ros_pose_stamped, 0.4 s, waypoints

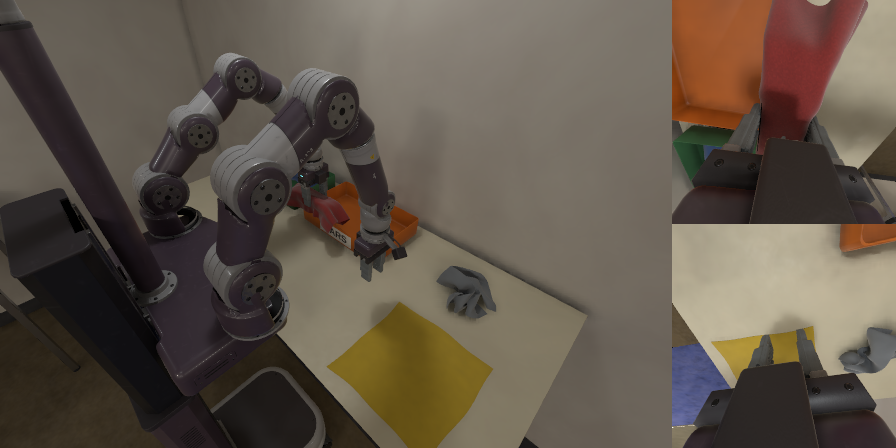R 381 -210 141, 0 0 -100, 100 0 0, 36. L 491 146 152, 0 0 -100, -100 0 0, 62. Base. Camera -74 -574 760, 53 58 -62, 72 -69 -3
right_pose: {position: {x: 0.3812, y: -0.2098, z: 0.1411}, orientation: {x: -0.706, y: -0.708, z: 0.001, w: 0.000}}
right_gripper: {position: 0.0358}
left_pose: {position: {x: 0.4909, y: 0.1460, z: 0.1517}, orientation: {x: 0.708, y: -0.706, z: 0.002, w: 0.000}}
left_gripper: {position: 0.0617}
base: {forward: 0.0000, left: 0.0000, turn_left: 0.000}

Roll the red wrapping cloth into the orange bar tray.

right_pose: {position: {x: 0.3815, y: -0.2108, z: 0.1406}, orientation: {x: -0.707, y: -0.708, z: -0.005, w: -0.003}}
left_pose: {position: {x: 0.4914, y: 0.1451, z: 0.1524}, orientation: {x: 0.709, y: -0.705, z: 0.003, w: -0.006}}
left_gripper: {position: 0.0543}
base: {forward: 0.0093, left: -0.0109, turn_left: 0.000}
